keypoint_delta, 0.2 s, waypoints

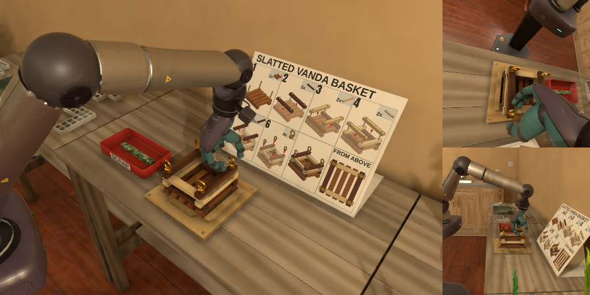R 18 557 674, 42 89 18, -86 45 -25, 37, tips 15 21 124, 24 73 125, 6 73 125, -10 41 66, -21 39 59. Base. Camera 672, 0 61 79, 100 1 0

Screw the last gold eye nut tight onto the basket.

R501500500498500502499500500t500500500i500500500m500500500r500500500l499500499 B500500500
